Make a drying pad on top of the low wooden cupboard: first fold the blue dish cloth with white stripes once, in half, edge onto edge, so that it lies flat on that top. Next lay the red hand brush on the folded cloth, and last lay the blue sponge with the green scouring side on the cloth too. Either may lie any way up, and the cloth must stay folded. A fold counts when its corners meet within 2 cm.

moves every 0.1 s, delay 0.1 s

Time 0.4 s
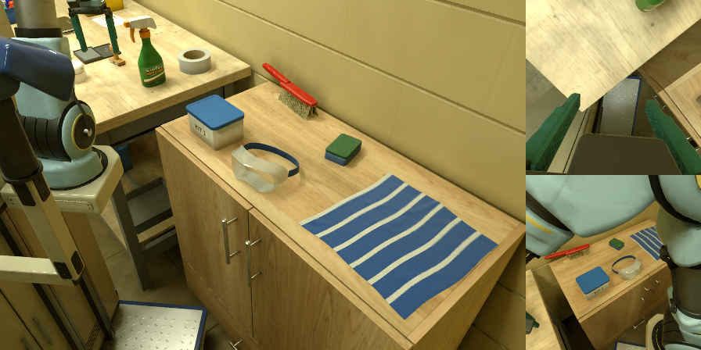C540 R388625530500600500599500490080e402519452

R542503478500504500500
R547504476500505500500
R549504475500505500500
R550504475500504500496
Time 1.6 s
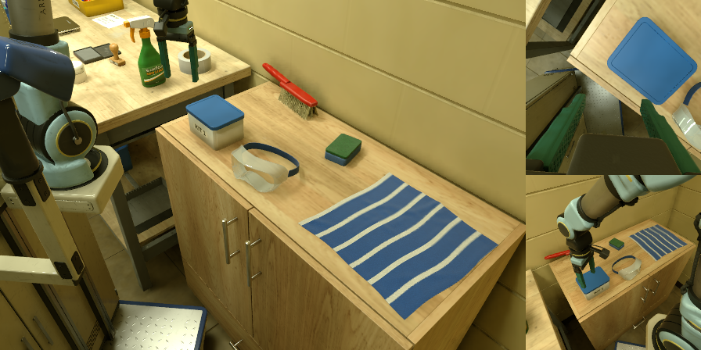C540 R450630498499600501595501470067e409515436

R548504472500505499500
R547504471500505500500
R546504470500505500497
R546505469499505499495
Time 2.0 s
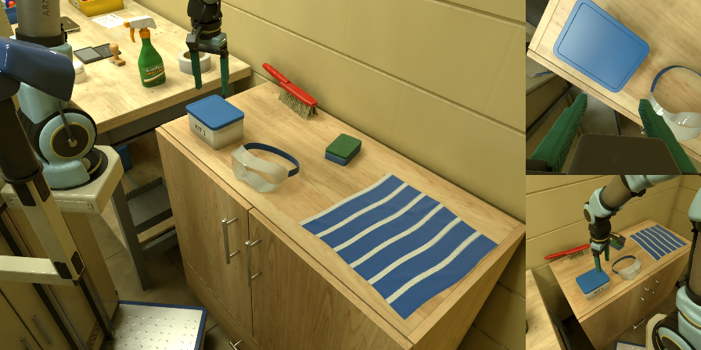C540 R471632486499600501593501463060e415516437

R546504468499505499500
R545504468500505499500
R544505467500505499500
R543505465500505500495
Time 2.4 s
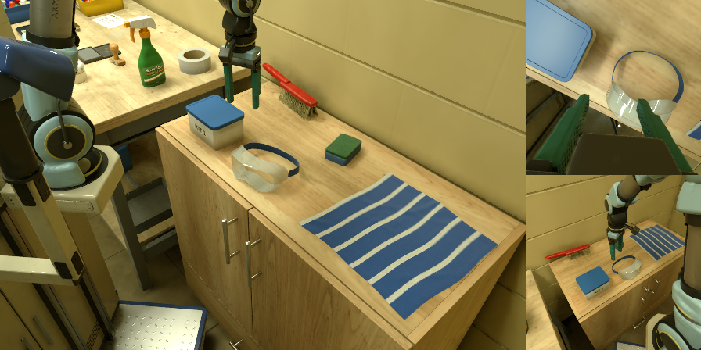C540 R491635472500600500590500456058e424518438

R541505464500505500500
R541504463500506499500
R540505462500506499500
R539505460500506499495
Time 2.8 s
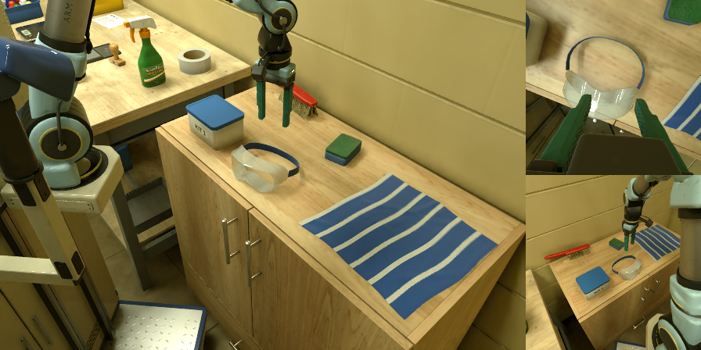C540 R509637456500600500586500449053e435522438

R537505459500506500500
R535505458500506500497
R533505456500506499500
R531505454500506499497
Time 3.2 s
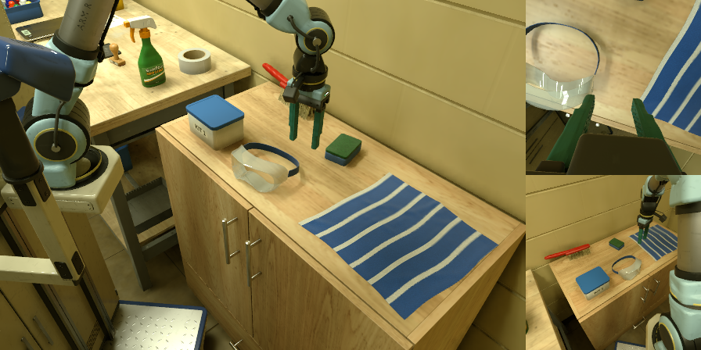C540 R525640438500600501581501441045e447527435

R528505453499506499500
R525505452499506500500
R523505450500506500500
R523506449500506499495
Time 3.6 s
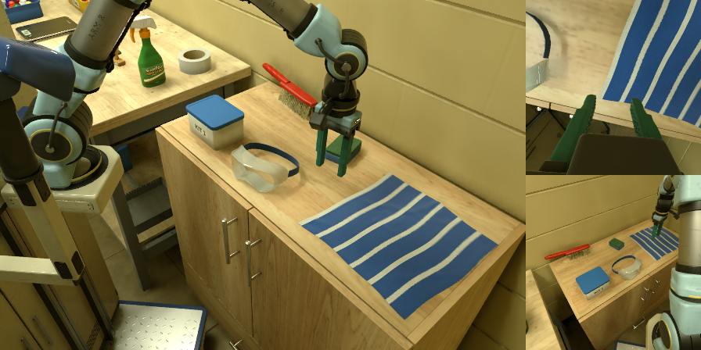C540 R537642417499600500575501434042e458533429

R522505449500506499500
R521505449500506500497
R521506450500506500500
R522508450500506499500
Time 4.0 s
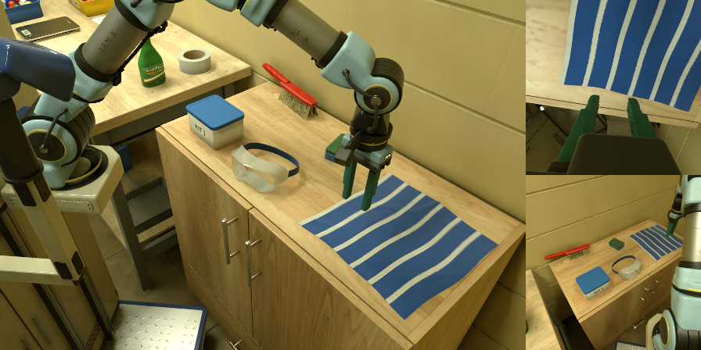C540 R546645395499600500569501427034e468540420

R522512451500506499500
R522516452499505500496
R523521456499504500500
R523527459500504499500
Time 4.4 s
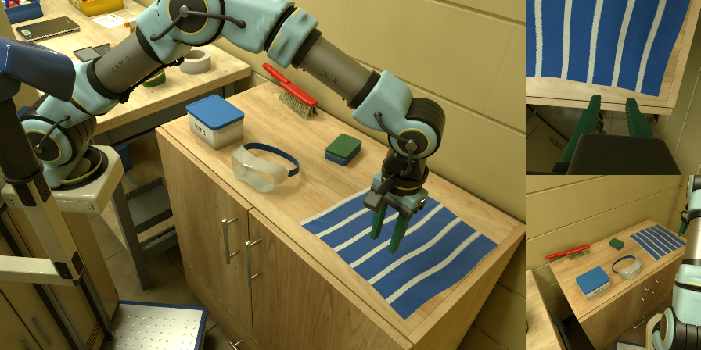C540 R556651374499600500563501422030e478553409

R521531466500503499500
R519533474
R515529483
R510522489
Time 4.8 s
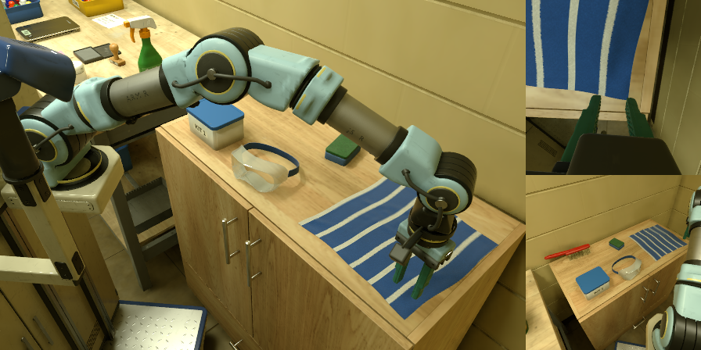C540 R565665360499600500560501420030e487571399

R505511495
R502504499
hold
hold
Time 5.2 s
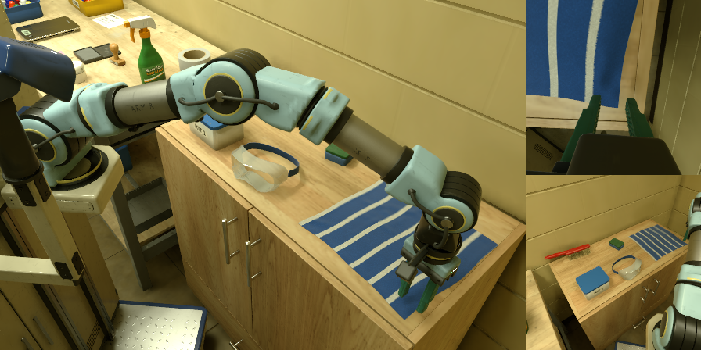C540 R567670358500600500560500420030e490578396

R499499500
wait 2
R499498500
hold
R499498500
hold
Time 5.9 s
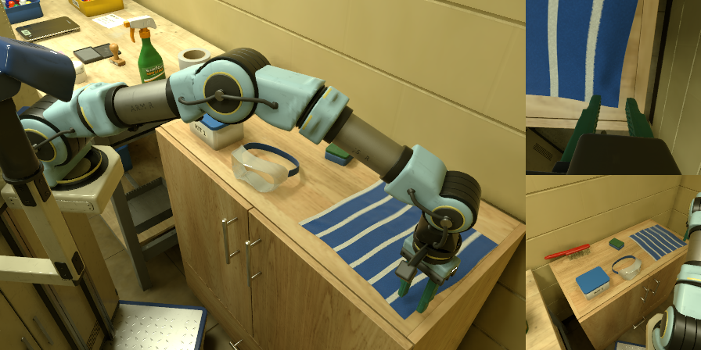C540 R567669358500600500560500420030e490578396

hold
R499501499500501500500
R497506496
R496512494500501500500
R496514494500501500500
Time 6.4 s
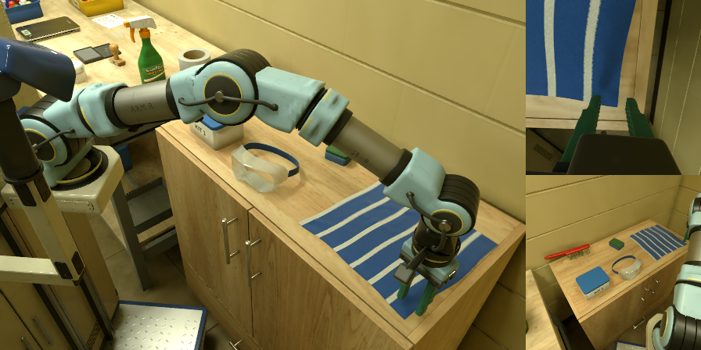C540 R566671357500600500559500419030e490578395

R497513495500501500500
R498511497
R499508499
R499505500
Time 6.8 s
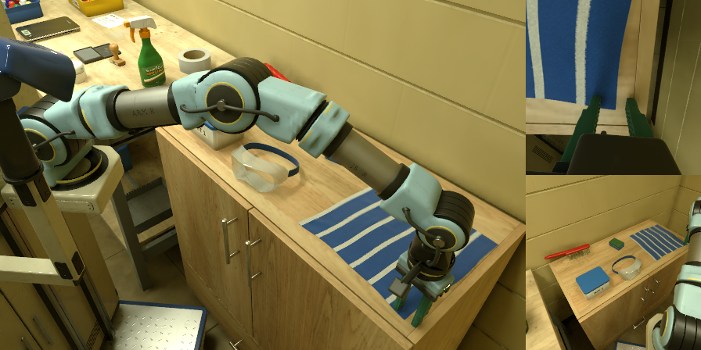C540 R566677355500600500558500419030e490581394

R499505500
R499504500
hold
R499503500
R499503500500500500492
hold
R499502500
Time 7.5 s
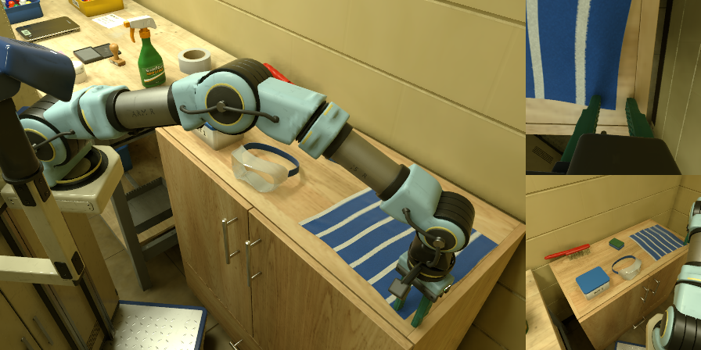C540 R566677355500600501558501419028e490581394

hold
R499502500499500500491
R498502501
R498502502500500500493
